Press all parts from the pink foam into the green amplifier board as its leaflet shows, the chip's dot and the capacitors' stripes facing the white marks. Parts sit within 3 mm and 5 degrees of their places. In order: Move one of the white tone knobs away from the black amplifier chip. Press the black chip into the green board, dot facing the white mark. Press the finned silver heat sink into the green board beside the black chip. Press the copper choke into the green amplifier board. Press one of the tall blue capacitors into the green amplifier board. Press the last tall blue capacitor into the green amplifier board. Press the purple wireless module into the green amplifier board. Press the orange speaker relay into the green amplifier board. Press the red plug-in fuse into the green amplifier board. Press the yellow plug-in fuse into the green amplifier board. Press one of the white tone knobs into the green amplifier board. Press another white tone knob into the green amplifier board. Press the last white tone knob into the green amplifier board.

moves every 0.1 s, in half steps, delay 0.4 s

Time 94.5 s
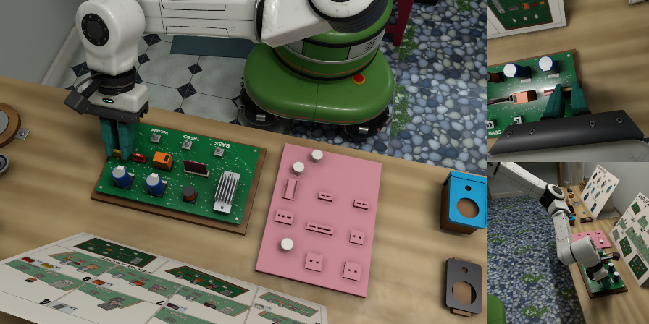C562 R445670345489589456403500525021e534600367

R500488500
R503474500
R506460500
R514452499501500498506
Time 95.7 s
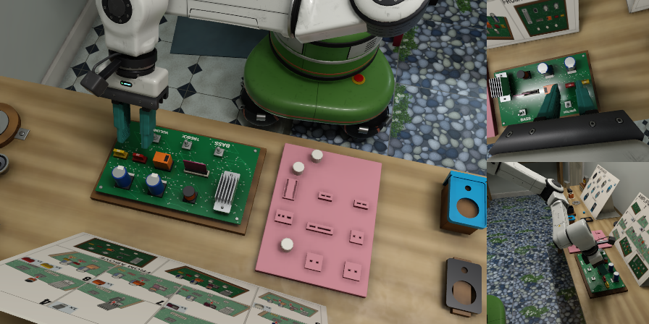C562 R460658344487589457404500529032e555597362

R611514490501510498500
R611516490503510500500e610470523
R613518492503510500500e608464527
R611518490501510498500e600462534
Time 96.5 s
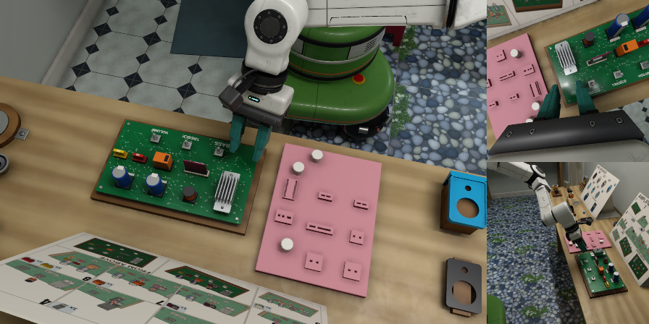C562 R507664340481590461410500543032e602589370

R515508497500502500500e515518526
R506504500e506518518
Re501510508
R500500500
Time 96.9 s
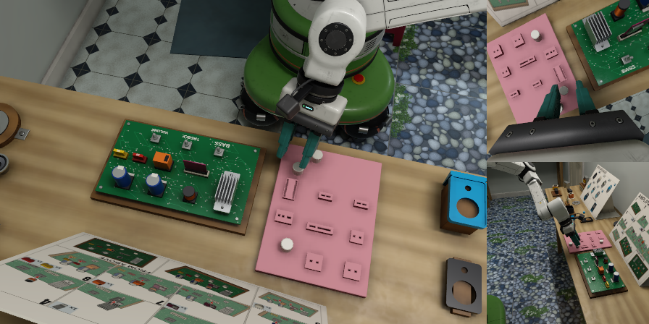C562 R523667339479591463412500548032e614585377

hold
hold
R497508500
R497518497
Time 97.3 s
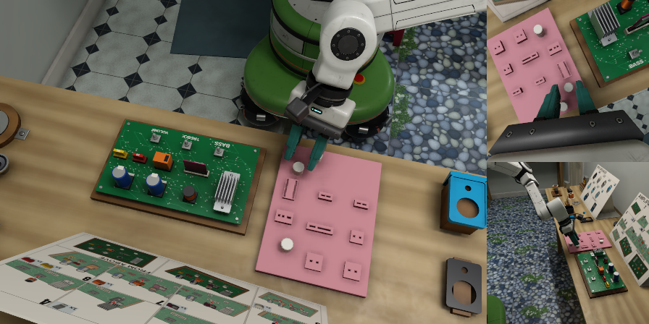C562 R524667339479591463413500549032e615588379

R498526499
R500526500
R500520500
R500514500
hold
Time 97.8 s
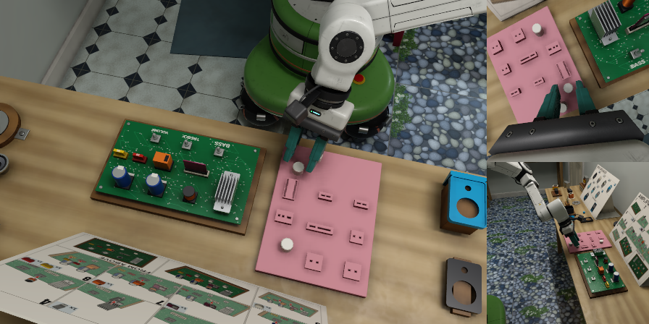C562 R524670339479591463413500549032e614590380

hold
hold
R500500500500500500468
hold
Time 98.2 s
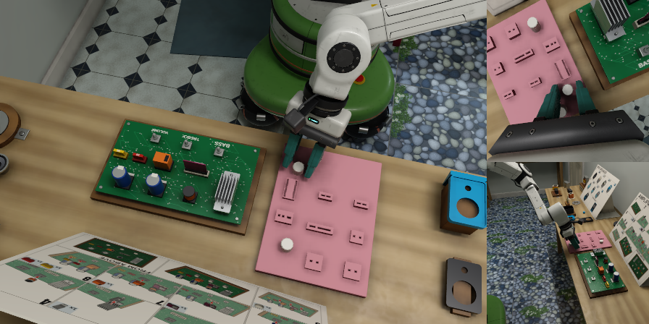C562 R524674339479591463413500549032e613592381

hold
hold
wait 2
R500494500
R500488500
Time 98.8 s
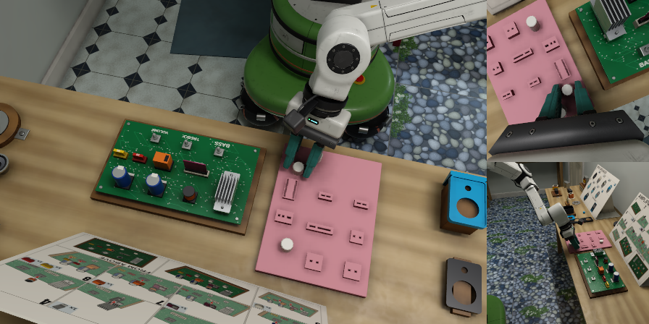C562 R524674339479591463413500549020e613592381

R497478500
R492466503500498500500
R476458506500496500500e490488481
R453454512500494500500e469498471
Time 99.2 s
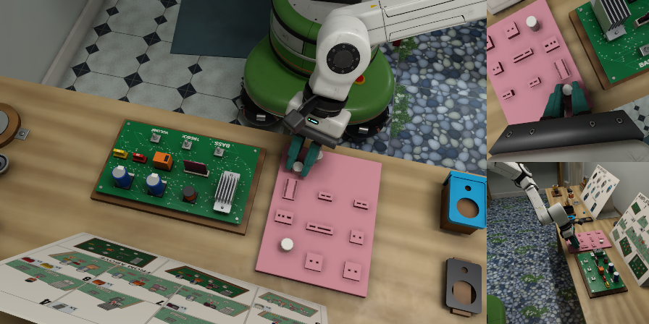C562 R524673339479591463413500549019e613591380

R428460517500492500500e446514464
R408472521500490500500
R398484523500488500500
R394492525500488500500
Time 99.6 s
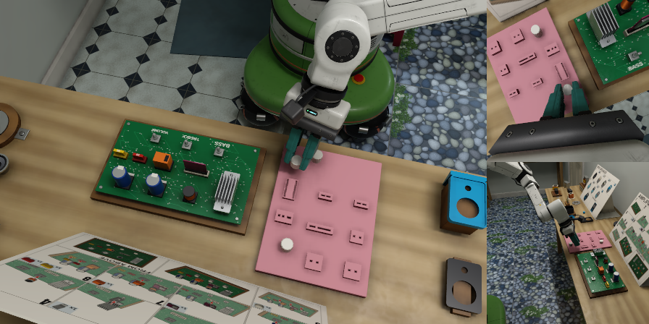C562 R520666339480591463412500547019e611589377

R394498525500488500500e389540476
R394500525500486500500e385534480
R394500525500486500500
R391502525500488500500
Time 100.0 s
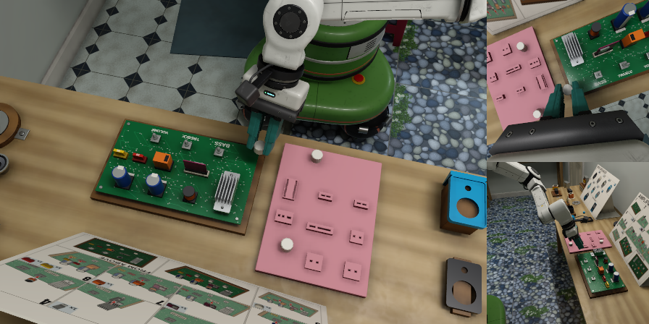C562 R501661344483591462409500541019e593598370

R398504523499490502500e389508491
R409504522499490502500e398486484
R428502517499492502500e418484488
R451500511499494502500
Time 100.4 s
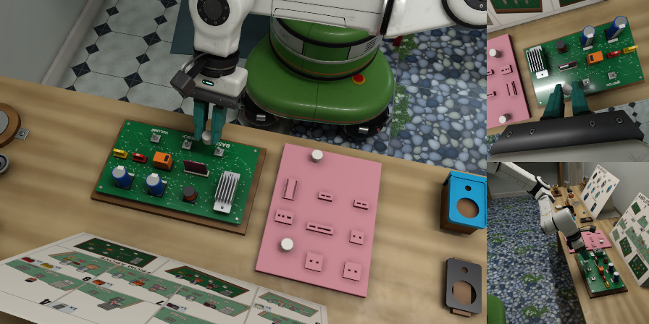C562 R479661349487591461405500532019e568604367

R476502506
R490500502
hold
hold
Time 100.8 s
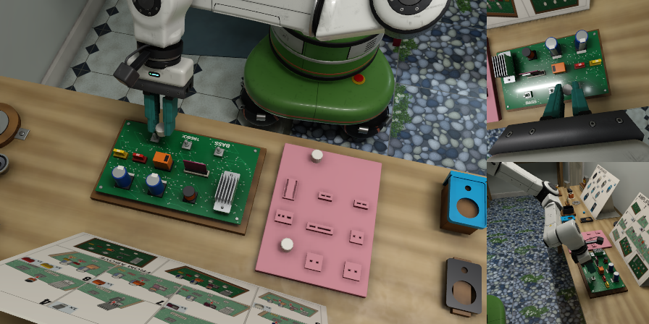C562 R461662353490591459403500525019e551602365

hold
hold
hold
hold
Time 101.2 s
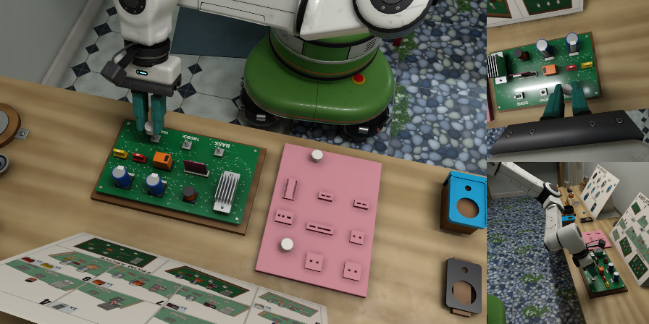C562 R459662353489591459403500524019e549603366

R503504500
R504508501
R502510501
R500510500
R500510500e497494497
R502508501e497488492
R500508500e495484488
R500510500501502498500e495486490
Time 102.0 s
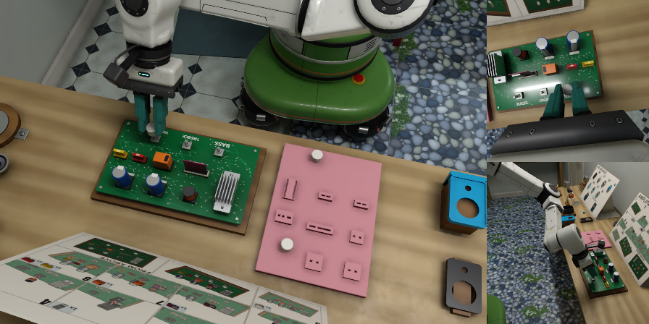C562 R460664353489591459403500524019e550603366

R500510500e497492495
R502510501
R502510501
R500508500
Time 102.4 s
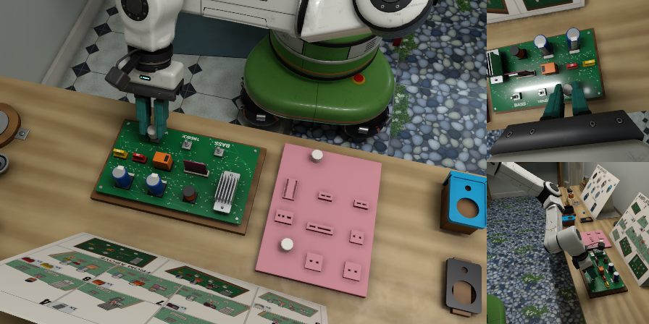C562 R460666353489591459403500524019e549601364

hold
hold
R502504501
R502502501500500500514
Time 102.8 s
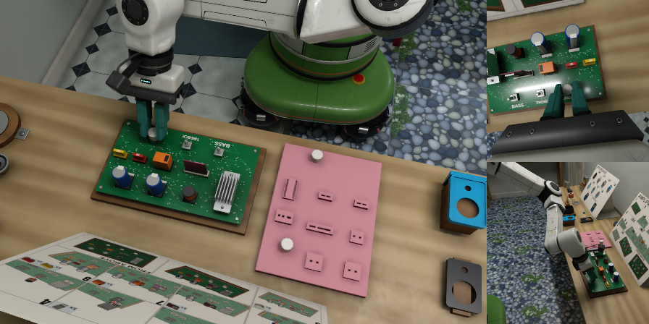C562 R460668353489591459403500525019e549601364

R500500500500500500509
hold
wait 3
R502498501
R502488501
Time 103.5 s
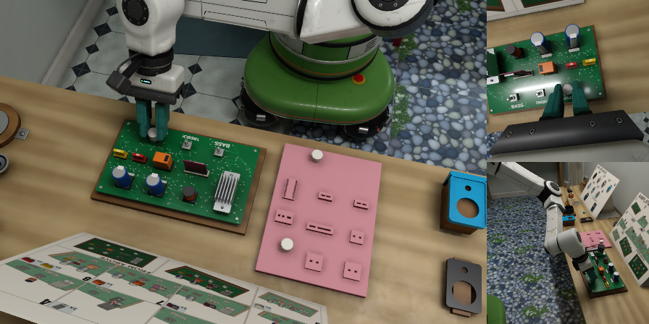C562 R460668353489591459403500525029e549601364

R501476498
R504460495
R509452492500500500504
R527456478
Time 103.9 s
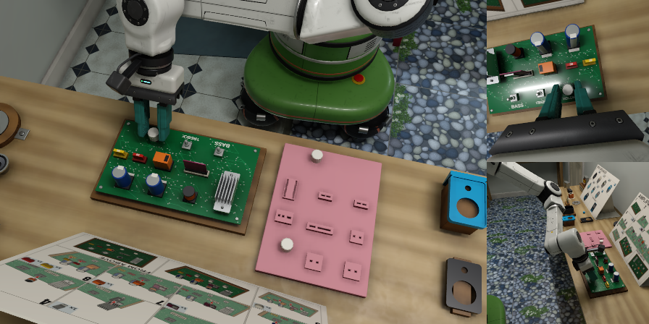C562 R460668354489591459403500525028e549600364

R545466460
R563484446
R575496435e576478489
R581504430498500499500e580478493
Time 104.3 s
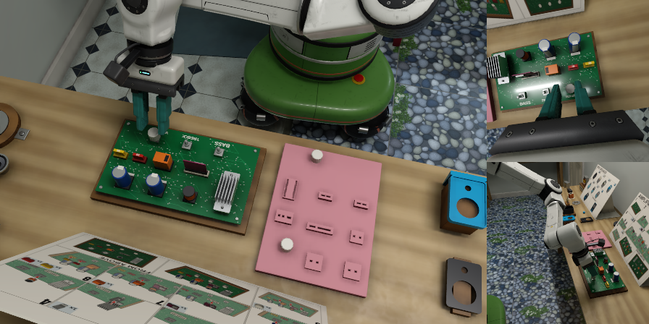C562 R461659352489591459403500525028e552597362

R581506430497500500500e578480498
R580510432
R580514429
R581518430
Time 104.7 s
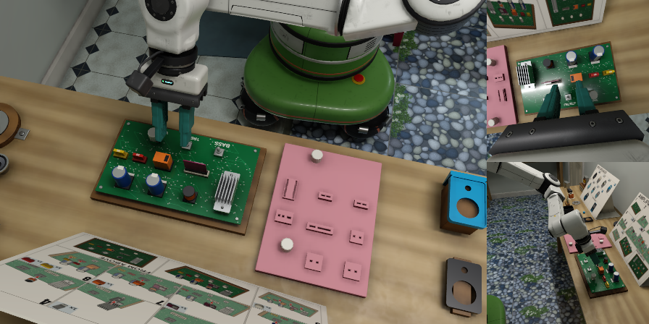C562 R475657340489590459403500525032e568593359

R581520430
R583520429497500500500e556482511
R578520430
R573520436
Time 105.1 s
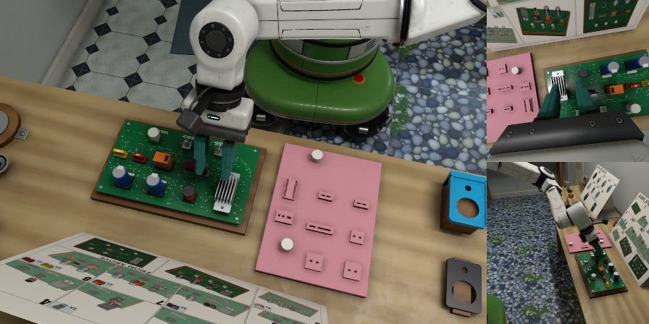C562 R492659326489590458403500525032e583590361

R564518444
R545516463
R527512478
R511510491
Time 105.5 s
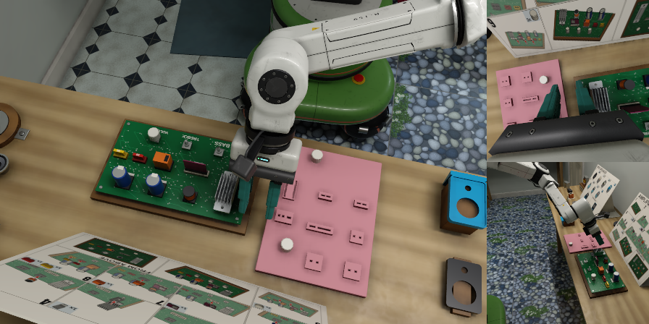C562 R509664311489590457403500525032e593587364

hold
R500502500
hold
hold
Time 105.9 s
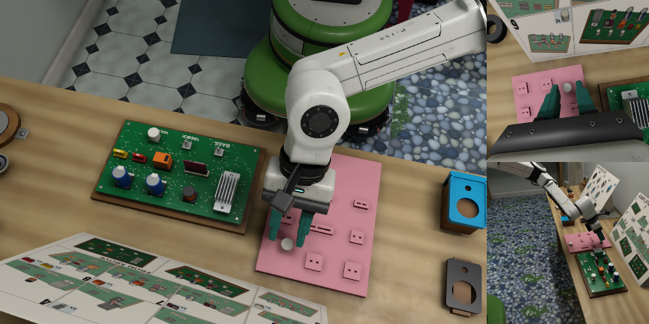C562 R517667304489590457403500525032e596586365

hold
R499508502
R499518502499498502500
R499524502
R500524503e493510502
R499520502
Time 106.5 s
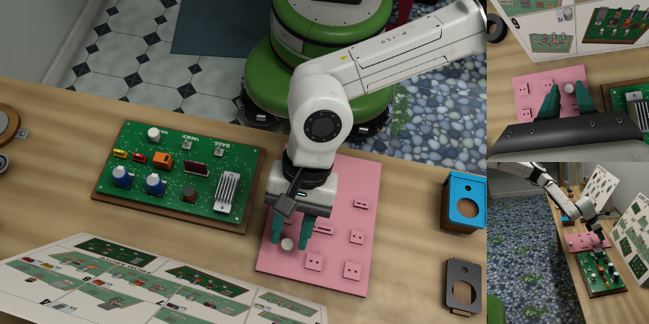C562 R517668304489590457403500525032e596587365

R500514500
hold
hold
hold
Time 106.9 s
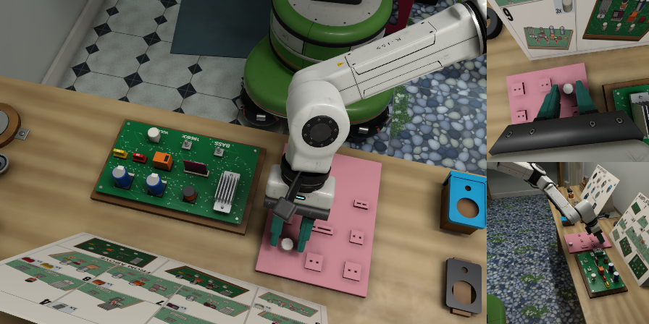C562 R517673304489589456403500524032e594590366

R500500500500500500468
hold
hold
R500498500
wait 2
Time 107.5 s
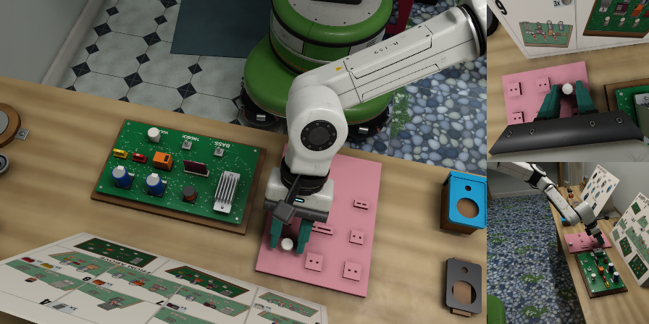C562 R517674304489589456403500524032e594590366

hold
hold
R500496500
R500490500
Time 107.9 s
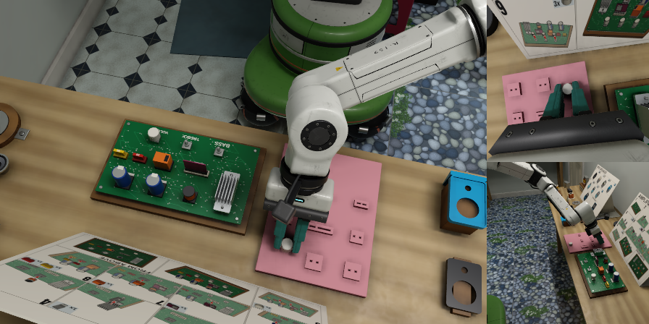C562 R517674304489589456403500524019e594590366

R499478502
R495466506
R484454518
R467448535
R451448550
R438452566e476494485
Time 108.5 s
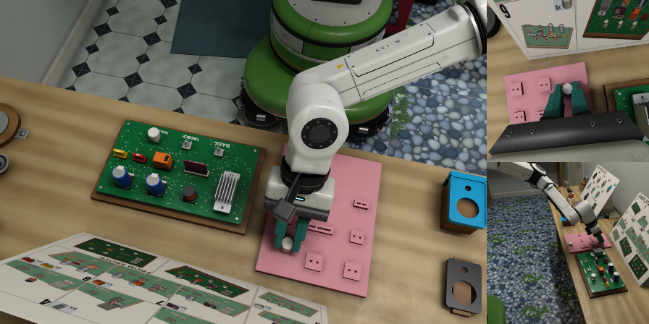C562 R517671304489589456403500524019e595588365

R432462573e463502484
R429476576e455512488
R428492578e447524491
R428504578e440530496
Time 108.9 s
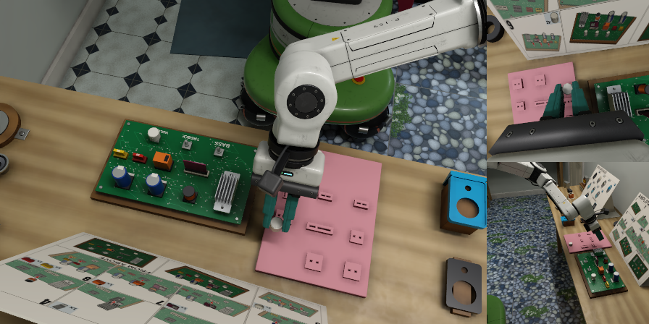C562 R509661312489589456403500524019e593586363

R429510576e435534499
R429514576e432534502
R432516573e432532505
R438518568
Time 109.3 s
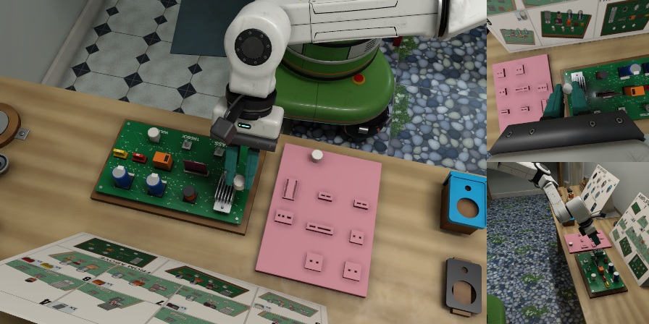C562 R494656328489589456403500524019e583591361

R453516552
R468514534
R486510517
R493506508
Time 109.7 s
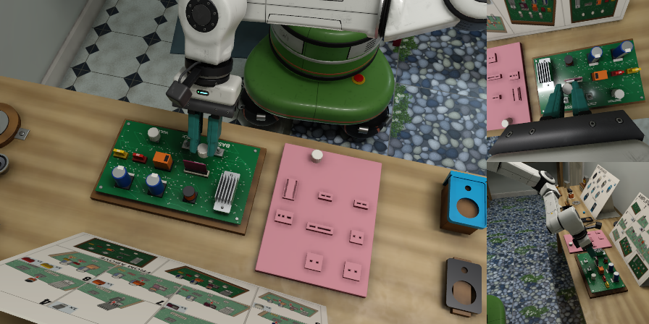C562 R480659344489589456403500524019e569597362

R499504502
hold
hold
hold
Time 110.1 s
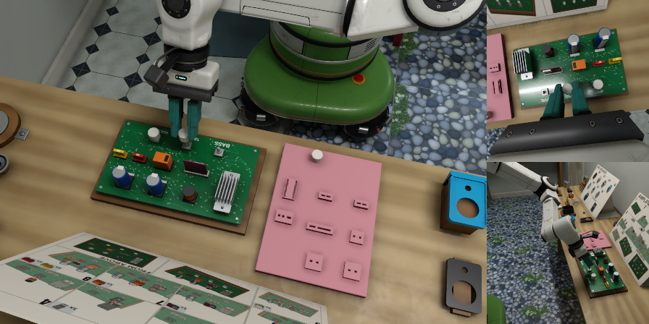C562 R474662350489589456403500524019e564600364

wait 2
R500502500
R501506498
R503508500
R502508501
R500510500
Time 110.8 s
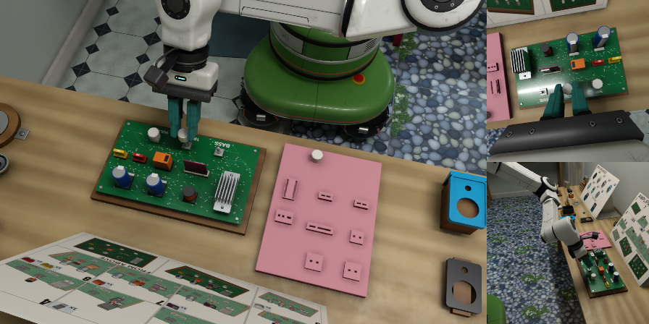C562 R474663350489589456403500524019e564600364

R500510500
R500508500
R499508502
R500512500
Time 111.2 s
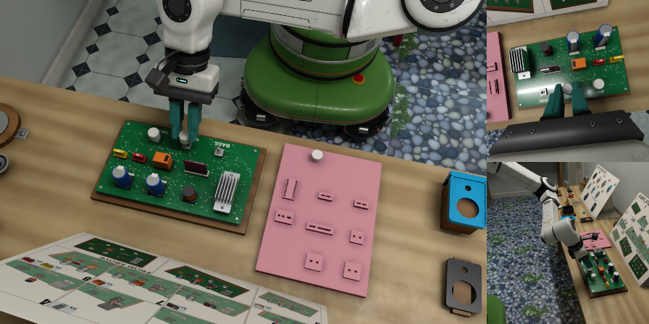C562 R474664350489589456403500524019e564601364

R500514500
R500510500
R500508500
hold
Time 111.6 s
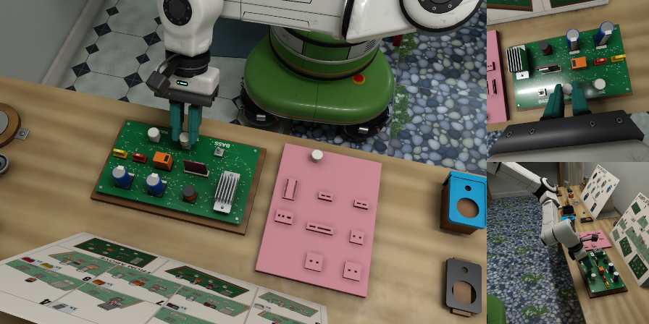C562 R474666350489589456403500524019e564601365

R500506500501502498500
hold
hold
R500504500500500500500
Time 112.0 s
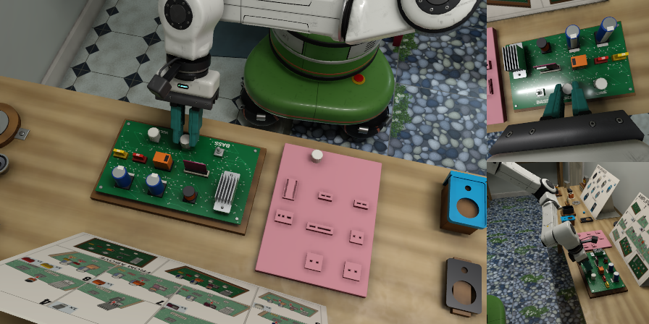C562 R474668350489589456403500525019e564602365

R500500500500500500514
R500500500501500498509
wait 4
R500496500
R500492500
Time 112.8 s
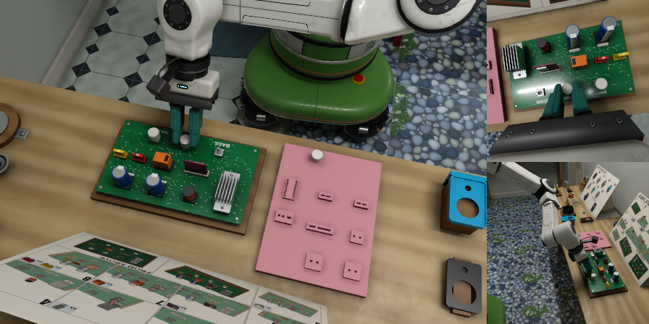C562 R474668350489589457403500525029e564602365

R500484500
R500476500
R503470500500500500504
R517472499
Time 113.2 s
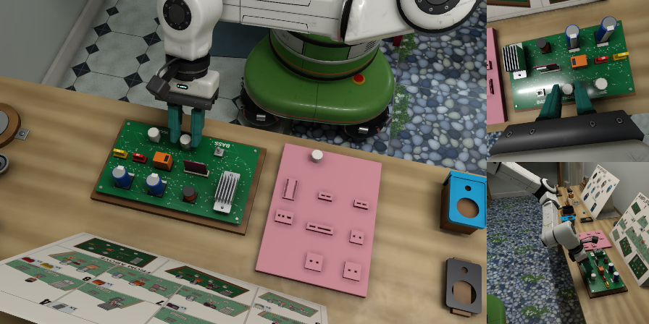C562 R474667350489589457403500525028e564601365

R534480497
R561492494503500500500e559484498
R583500492504500498500
R597506491504500498500
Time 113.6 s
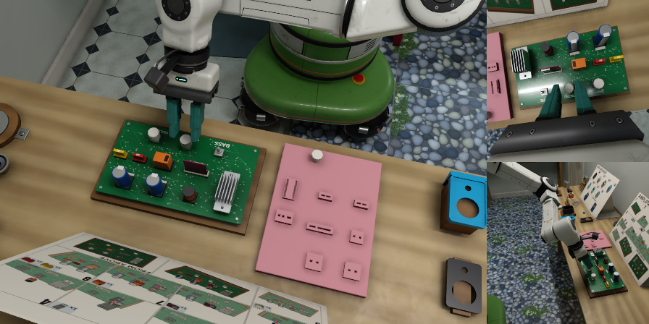C562 R475662350489589457403500525028e565600364

R603510491506500500500
R606512491507500498500
R608512490505500497500e597468525
R606514491505500497500e593462527
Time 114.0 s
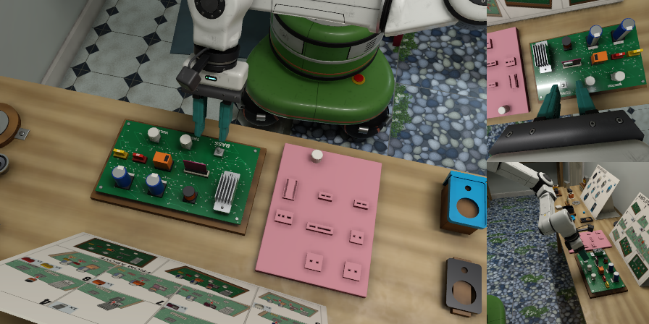C562 R491661348490590458403500525032e581597365

R606514491506500500500e588462533
R597512491506500500500e578464535
R583510492504500498500e565468532
R558508494e541478522
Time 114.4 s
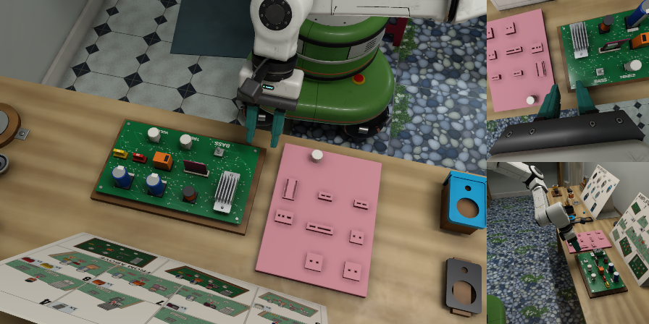C562 R514664346491592462403501525032e602590371

R535508499
R517506499501500498500
hold
R498502499
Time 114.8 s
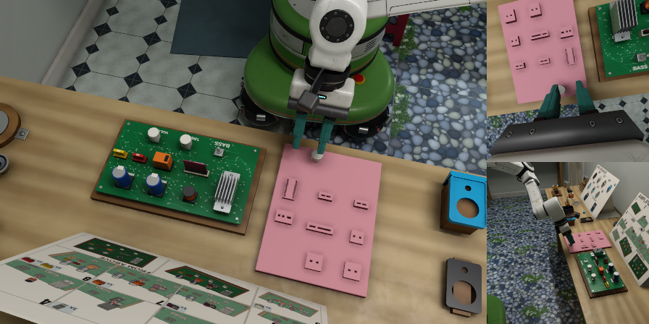C562 R531666345491593465403500525032e615584377

hold
hold
hold
R499508502
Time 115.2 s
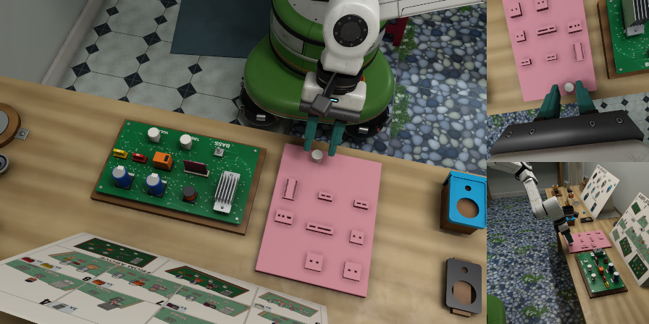C562 R533667345492593465403501525032e617583378

R499518502502498501500
R499524502
R500526500
R500522500
R500514500
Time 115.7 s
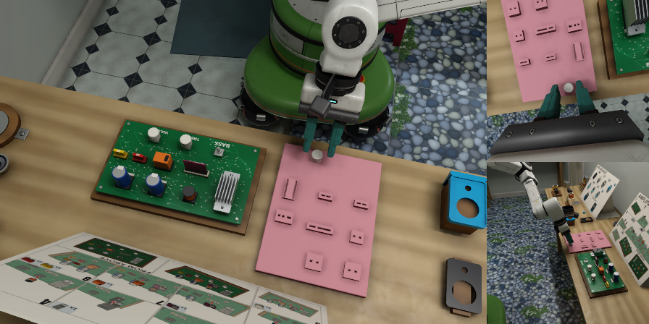C562 R533669345492594466403500525032e616585378

hold
hold
hold
R500500500499500502468
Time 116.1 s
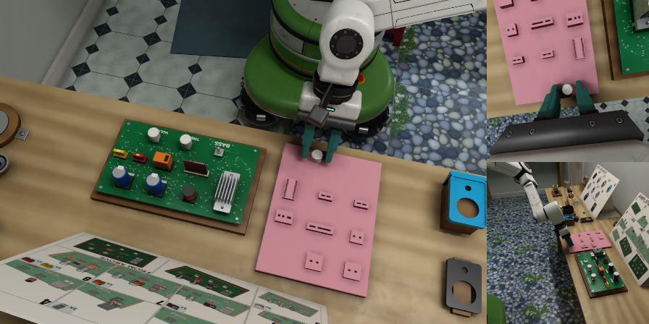C562 R533674345491594466403500524032e615588379

hold
R500500500500500500500
hold
hold
hold
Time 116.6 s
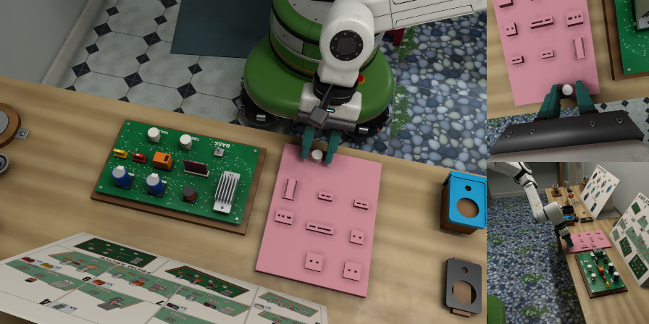C562 R533674345491593465403500524032e616588380

hold
hold
R500496503
R500488503
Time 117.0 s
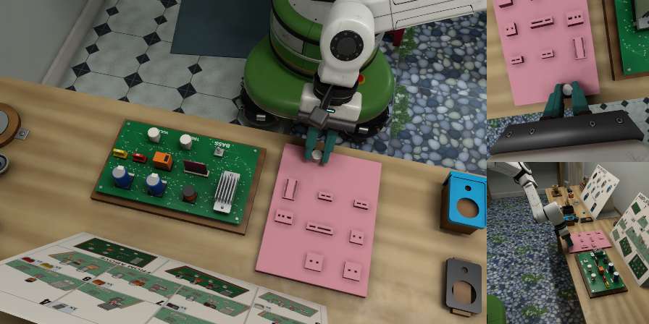C562 R533674345491593466403500524019e615588380

R497476500
R491466498
R473458501e487482475
R451456502e468490464
R425460504e444506457
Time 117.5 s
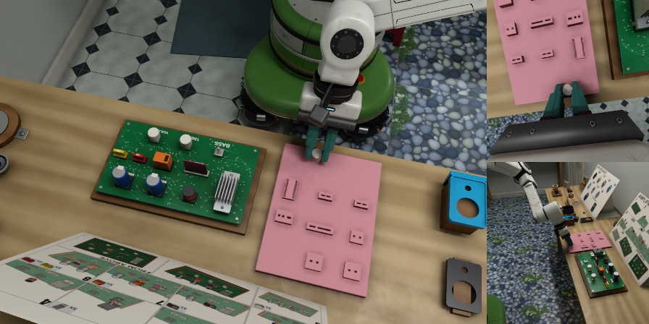C562 R533672345491593466403500524019e616587380

R405472503e421520453
R394484504e406526453
R390494503
R394498504
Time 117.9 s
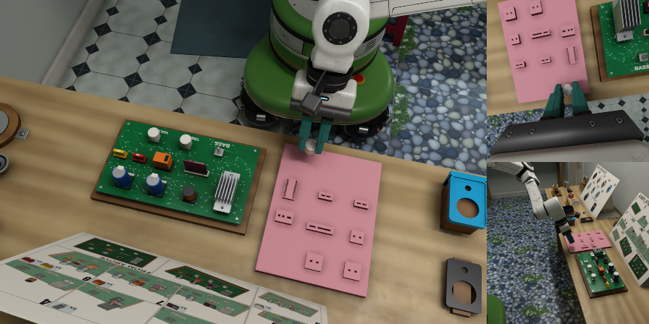C562 R525664345491593466403500524019e610585373

R402502503
R424504503
R451504502
R476502500
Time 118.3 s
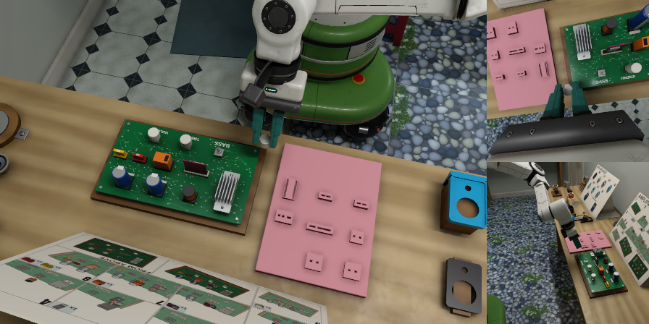C562 R503661346491594466403500524019e589591364

R492502501
R497502500
hold
hold
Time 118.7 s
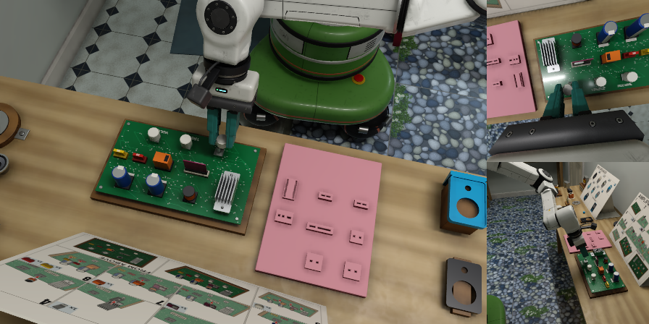C562 R489662346491594466403500524019e578594362

hold
hold
hold
R503504500
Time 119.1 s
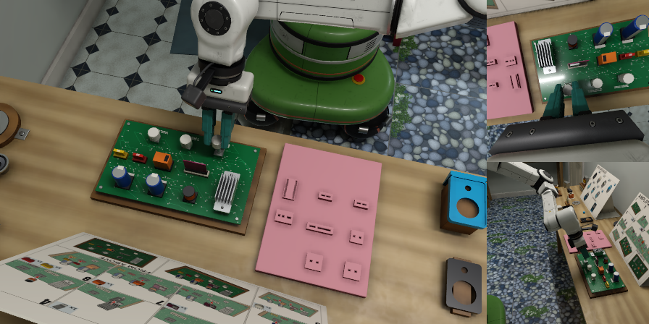C562 R489662346491593466403500524019e578594362

R503508500
R500510500
R500510500
R500510500
R500508500
R499508502
R500510503
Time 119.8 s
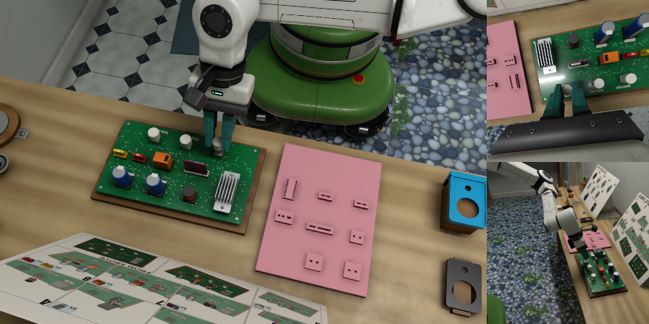C562 R489664346491593466403500524019e578595363

R502510501
R500510500
R500510500
R500508500
